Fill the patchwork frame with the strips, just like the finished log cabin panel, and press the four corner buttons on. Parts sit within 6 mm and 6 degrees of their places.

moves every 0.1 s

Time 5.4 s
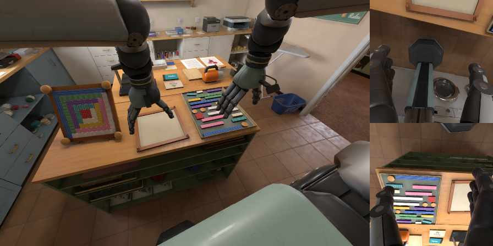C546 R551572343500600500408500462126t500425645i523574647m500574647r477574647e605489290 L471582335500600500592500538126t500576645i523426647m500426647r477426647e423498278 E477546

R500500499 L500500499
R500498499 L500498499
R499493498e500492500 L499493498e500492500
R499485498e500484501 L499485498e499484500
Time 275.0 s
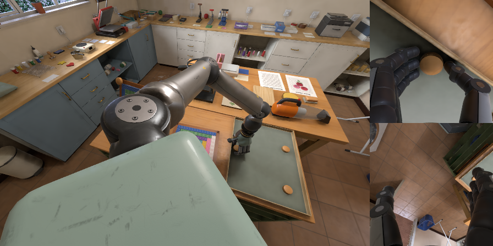C552 R616570189500600500456500590126t500425645i523574647m500574647r477574647e566487132 L580675342501600497480503598041t500531645i523473646m500472647r477472646e521564363 E564552

Li500504500m500505500r500505500
Lt500495500i500503500
Lt500498500i500501500m500501500r500501500
Lt500493498i500502499m500504498r500501499
Lt500488497i500504499m500506498r500504499
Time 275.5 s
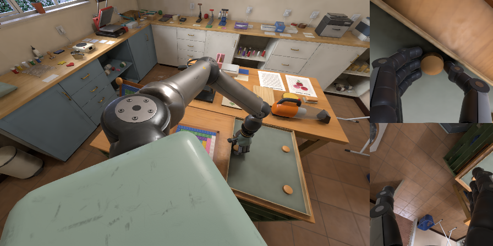C552 R616570189500600500456500590126t500425645i523574647m500574647r477574647e566487132 L580675342501600497480503598037t500529645i523477646m500474647r477477646e521564363 E564552

L499501498t500487496i500505499m500507498
L499498499t500488497i500505499m500509498r500504499
L498491499m500512497r500504499
L498476500t500491498
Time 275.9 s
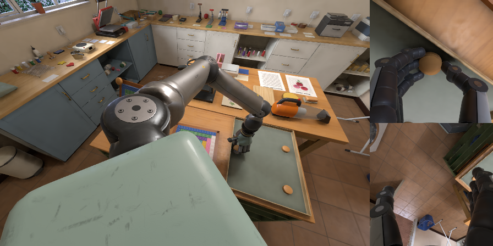C552 R616570189500600500456500590126t500425645i523574647m500574647r477574647e566487132 L580672341501600496480504598035t500525644i523482645m500472647r477481645e520563364 E564552

L498466501t500493498
L499476500m500512497r500501500
L499492500t500494499m500511498
Li500499501r500500501
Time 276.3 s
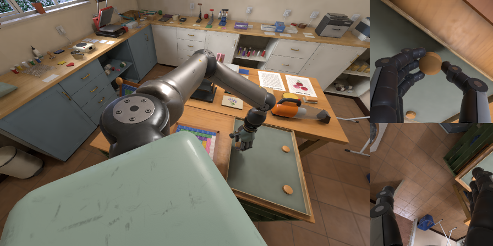C552 R616569189500600500456500590126t500425645i523574647m500574647r477574647e566487132 L580663342501600496480504598035t500525644i523482645m500472647r477482645e518558366 E564552

Lt500495499r500499500
Lt500495499
Lt500496499i500499500m500509498r500498500
L492496511500497500500t500497499m500508498e493494504
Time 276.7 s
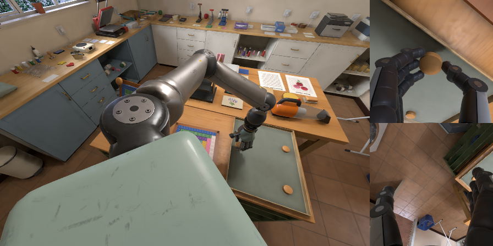C552 R616570189500600500456500590126t500425645i523574647m500574647r477574647e566487132 L580663342501600496480504598036t500526644i523481646m500472647r477481645e518558365 E564552

L479487532500491500500i500499500e472489513
L469483546500487500500m500510498e460489517
Re501499500 L465484550500485500500t500495499e457490515
L466485549500485500500t500494499i500501500e459491511
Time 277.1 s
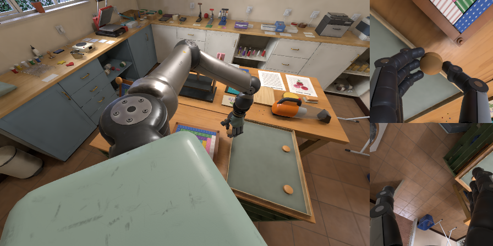C552 R616569189500600500456500590126t500425645i523574647m500574647r477574647e566488132 L567656362502600497461504592036t500527644i523480646m500473647r477480645e503554371 E564552

L466486548500486500500t500493499r500501500e462492509
L472494535500489500500
L485505515m500510498
L494511500t500495499m500508498
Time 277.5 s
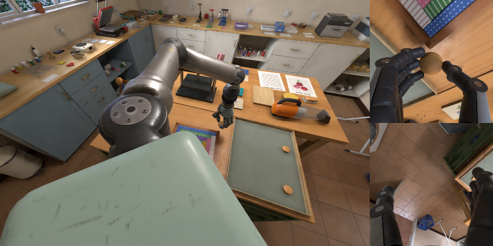C552 R616570189500600500456500590126t500425645i523574647m500574647r477574647e567487132 L558656373502600496450504586036t500526645i523481646m500473647r477481645e491552374 E564552

L499507497t500496499i500499500r500499501
Lt500497499m500507498
Li500498500
Lt500497499r500499500
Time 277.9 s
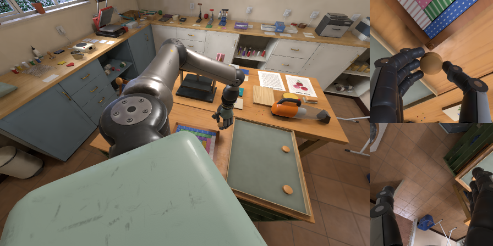C552 R616570189500600500456500590126t500425645i523574647m500574647r477574647e566487132 L558656373502600497450504587036t500527645i523480646m500473647r477480646e491553374 E564552

L498507497m500508498
L495519493t500495499
L494525492t500494499i500501500m500509498r500501500
L496521495t500493499
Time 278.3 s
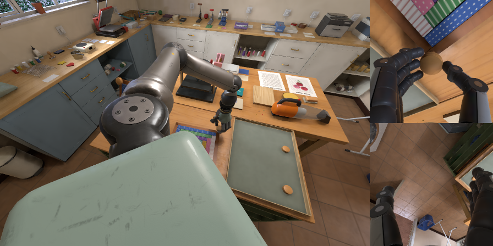C552 R616570189500600500456500590126t500425645i523574647m500574647r477574647e566487132 L557664371502600497450504587036t500527645i523479646m500474647r477479646e491556374 E564552

L498513498i500502500
Li500501500
Lt500495499m500508499
Lt500496499i500499501m500507499r500499500
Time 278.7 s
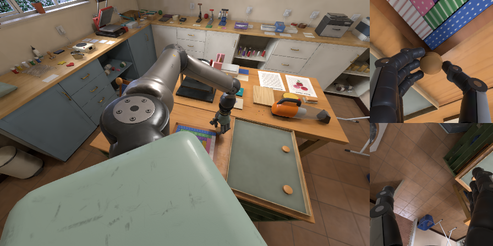C552 R616570189500600500456500590126t500425645i523574647m500574647r477574647e566487132 L556666371502600497450504587036t500527645i523481646m500473647r477480646e492557374 E564552

Lt500497499
Lt500498499i500498500m500506498
L500501500r500498500
L500502500t500498500i500499500
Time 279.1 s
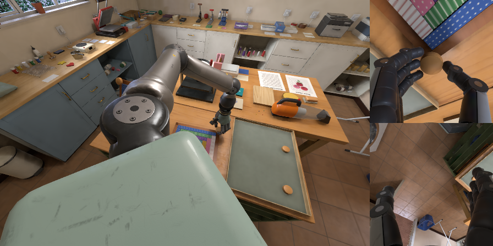C552 R616570189500600500456500590126t500425645i523574647m500574647r477574647e567487132 L557666371502600497450504587037t500528645i523479646m500474647r477479646e492557374 E564552

L500503500t500496499m500507499r500499500
L499504501t500492499i500502500m500508499r500502500
L499504501t500491498
L499504500t500492498m500508498
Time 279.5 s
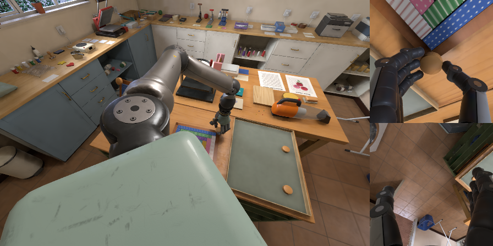C552 R616570189500600500456500590126t500425645i523574647m500574647r477574647e567487132 L557668371502600497450504587036t500527645i523480646m500473648r477480646e492558373 E564552

L499505499t500494499m500508498
L498506499t500497499m500507498
L498507500t500498499i500499500r500499500
L499507500m500507498
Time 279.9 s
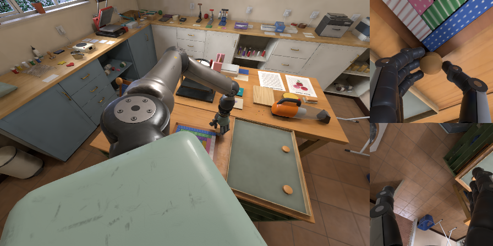C552 R616570189500600500456500590126t500425645i523574647m500574647r477574647e567487132 L556670371502600497450504587036t500527645i523480646m500473647r477480646e493559373 E564552

L499506500t500498499i500498500r500498500
L499505500i500499500r500499500
Lt500495499i500501500m500509498r500501500
Lt500493499i500502500m500510498r500502500
Lt500492499
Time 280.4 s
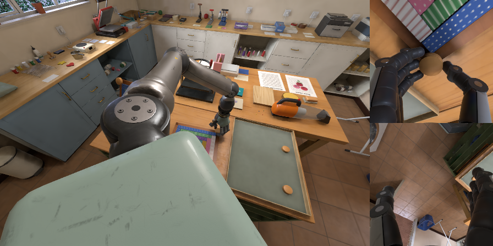C552 R616570189500600500456500590126t500425645i523574647m500574647r477574647e567487132 L557671371502600497450504587036t500527645i523480646m500473647r477480646e493559373 E564552

Lt500493499
Lt500494499m500509499
Lt500497499i500499500m500508499r500499500
L499500501
L499498501t500498499i500498500m500507498r500498500
L499497501
L499495500m500507498
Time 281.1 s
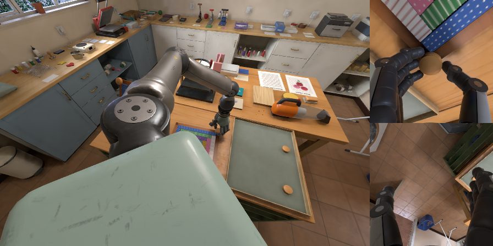C552 R616570189500600500456500590126t500425645i523574647m500574647r477574647e566487132 L556670371502600497450504587037t500527645i523479646m500472648r477479646e493559373 E564552

L499495500t500497500m500509498
L499495500t500496500i500501500m500511498r500501500
Li500502500r500502500
Lm500508499
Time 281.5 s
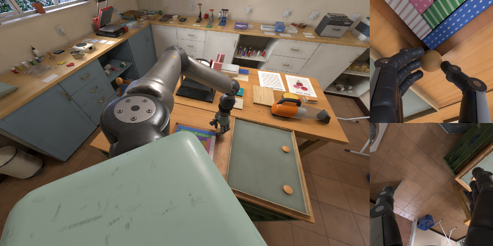C552 R616570189500600500456500590126t500425645i523574647m500574647r477574647e566487132 L557668371502600497450504587032t500525645i523479646m500475647r477479646e492558373 E564552

Li500501500m500505499r500501500
Lt500498499
hold
Lt500502500i500496501m500501500r500497501
L499502499t500508501i500490501m500494500r500490501
Lt500512501i500486501m500490500r500487501
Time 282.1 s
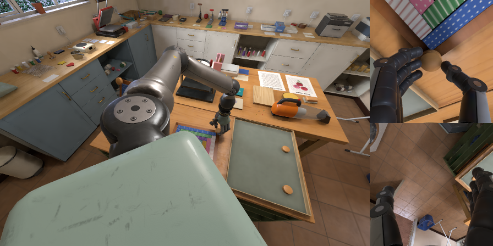C552 R616570189500600500456500590126t500425645i523574647m500574647r477574647e567487132 L557668371502600497450504587035t500527645i523475647m500474647r477475647e492558373 E564552

L500500499i500489500m500490500r500489500
L500493499t500507500
L500487499
L500481499e497488501
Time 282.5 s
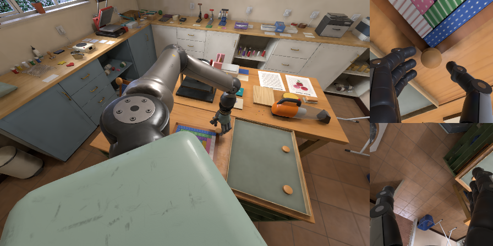C552 R616570189500600500456500590126t500425645i523574647m500574647r477574647e566487132 L557664371502600497450504586051t500535645i523466647m500466647r477467647e491557374 E564552

L500478499r500499500
L500485499
hold
hold
hold
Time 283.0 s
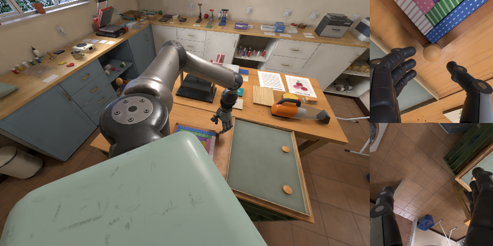C552 R616570189500600500456500590126t500425645i523574647m500574647r477574647e567488132 L557660371502600497450504587052t500536645i523466647m500466647r477466647e490555374 E564552

hold
L499500499
B504496500
B511489500
B519481500
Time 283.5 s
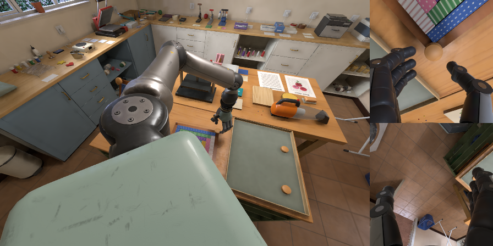C552 R616570189500600500456500590126t500425645i523574647m500574647r477574647e568488132 L558660371502600497450504587052t500536645i523466647m500466647r477466647e492555373 E564552

B527473500
B534467500
B539461500
B542458500
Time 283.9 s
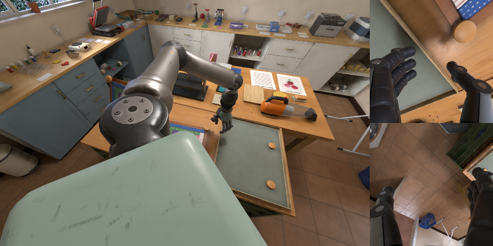C552 R616570189500600500456500590126t500425645i523574647m500574647r477574647e570488131 L557660371502600497450504587052t500536645i523466647m500466647r477466647e494555373 E564552

B545455500
B547453500
B547453500
B546455500
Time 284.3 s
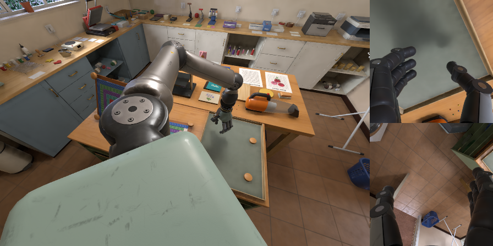C552 R616570189500600500456500590126t500425645i523574647m500574647r477574647e567488132 L557660371502600497450504587052t500536645i523466647m500466647r477466647e490555374 E564552

B543457500
B538462500
B534466500
B527473500
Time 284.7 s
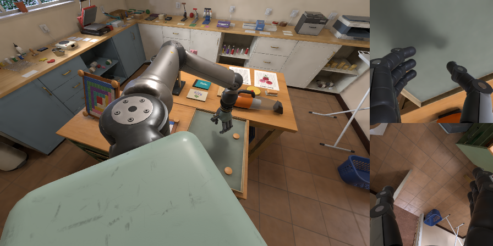C552 R616571189500600500456500590126t500425645i523574647m500574647r477574647e566488132 L557660371502600497450504587052t500536645i523466647m500466647r477466647e489555374 E564552

B520480500
B512488500
hold
hold
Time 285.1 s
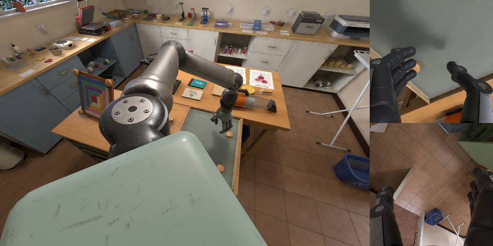C552 R616571189499600500456500590126t500425645i523574647m500574647r477574647e566488132 L556660371502600497450504587052t500536645i523466647m500466647r477466647e489554374 E564552

hold
hold
hold
hold
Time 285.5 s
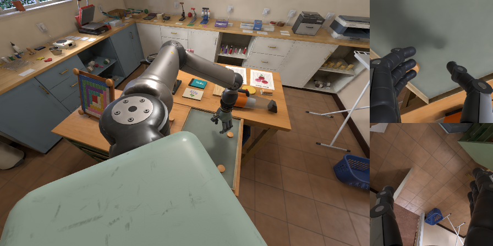C552 R616570189500600500456500590126t500425645i523574647m500574647r477574647e567488132 L557660371502600497450504587052t500536645i523466647m500466647r477466647e490555374 E564552

hold
hold
hold
hold
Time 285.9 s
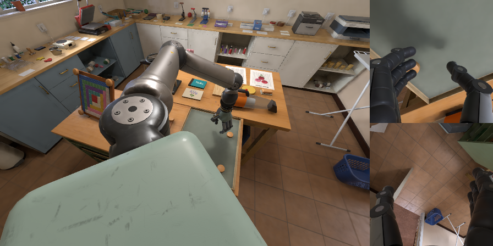C552 R616570189500600500456500590126t500425645i523574647m500574647r477574647e567488132 L557660371502600497450504587052t500536645i523466647m500466647r477466647e490555374 E564552

L496502476t500499500i500501500m500501500r500501500
L493503453
L493502444
L496501445500499500500m500501500
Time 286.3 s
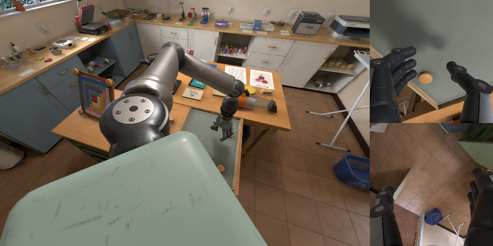C552 R616570189500600500456500590126t500425645i523574647m500574647r477574647e567488132 L555660358502600497450504587051t500535645i523467647m500466647r477467647e490556374 E564552

L497502444e518503497
L497505444
L496506445
L495508445
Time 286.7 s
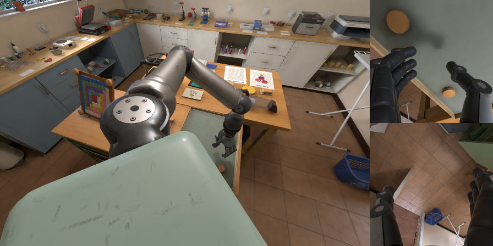C552 R616570189500600500456500590126t500425645i523574647m500574647r477574647e567488132 L554662334502600497449503586051t500535645i523467647m500467647r477467647e499559372 E564552

L494509447500499500500
L493509452
L495506470
L498502490
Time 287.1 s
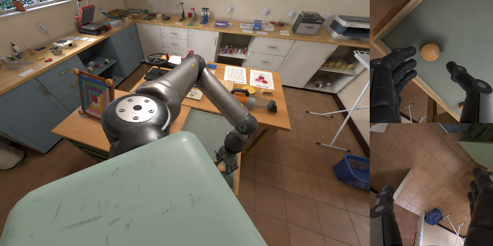C552 R616570189500600500456500590126t500425645i523574647m500574647r477574647e567488132 L551665313502600498448503586051t500535645i523467647m500467647r477467647e510564368 E564552

hold
hold
L499510499e502502499
L499519498e504507497
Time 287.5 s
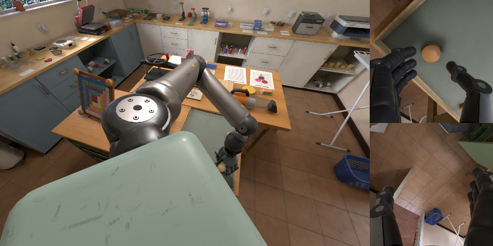C552 R616570189500600500456500590126t500425645i523574647m500574647r477574647e567488132 L551667312502600497448503586051t500535645i523467647m500467647r477467647e511565368 E564552

L499518498
L499513498
L498510499
L498509499
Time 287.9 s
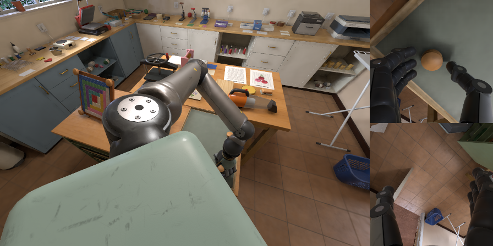C552 R616570189500600500456500590126t500425645i523574647m500574647r477574647e567488132 L551672311502600497449503586051t500535645i523467647m500467647r477467647e512568367 E564552

L499509499
L499508499
L499505500
hold
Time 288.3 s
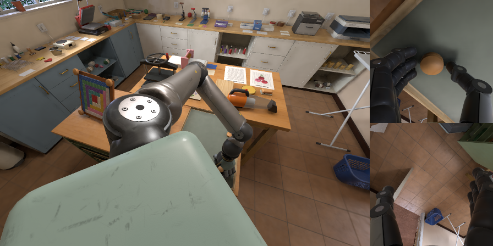C552 R616570189500600500456500590126t500425645i523574647m500574647r477574647e567488132 L551675311502600497448503586050t500535645i523467647m500467647r477467647e512569366 E564552

Lt500499500
Lt500498500i500502500m500502500r500502500
Lt500495500i500505500m500505500r500505500
Li500505500m500505500r500505500
Lt500495500i500505500m500506500r500505500
Lt500495500i500506500m500506500r500506500
